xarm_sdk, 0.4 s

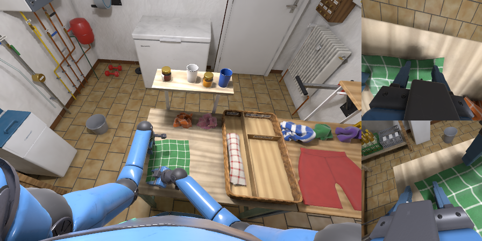R 337 189 38, 12 69 -72, 99 -17 0, 56. L 512 229 34, 0 0 -100, 100 0 0, 56. Base. Head 6 54. Camera 103 7 918, 58 6 -81, 10 -99 0
right.set_servo_cartesian([336.7, 189.0, 38.2, -179.7, -44.3, 79.9])
right.set_gripper_position(503)
left.set_servo_cartesian([511.8, 229.2, 34.0, 180.0, 0.0, 89.9])
left.set_gripper_position(507)
base.move(0.0, 0.0, 0.0)
head.move(5.7, 54.2)

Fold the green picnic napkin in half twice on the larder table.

right.set_servo_cartesian([361.9, 150.7, 56.7, -180.3, -35.8, 82.5])
left.set_servo_cartesian([501.7, 230.9, 47.3, 179.9, 0.0, 91.4])
base.move(-0.2, 0.0, 0.0)
